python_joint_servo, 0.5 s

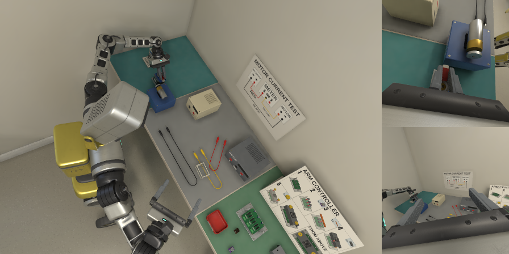R joints 34 60 55 128 -64 91 7, 262 -308 1363, 74 67 -7, 68 -73 11, 110. L joints 84 77 -99 68 -46 76 -96, 436 451 952, 15 -60 -79, -97 -24 0, 15. Torso joints 447. Base. Camera 71 -427 2164, 32 37 -87, 93 -29 22
right.servo_j([0.599, 1.041, 0.957, 2.232, -1.110, 1.585, 0.121])
right.gripper.move(0.110)
left.servo_j([1.460, 1.348, -1.728, 1.184, -0.809, 1.328, -1.678])
left.gripper.move(0.015)
torso.move(0.447)
base.move(0.000, 0.000, 0.000)

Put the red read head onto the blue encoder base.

left.servo_j([1.456, 1.347, -1.728, 1.181, -0.805, 1.328, -1.682])
left.gripper.move(0.030)
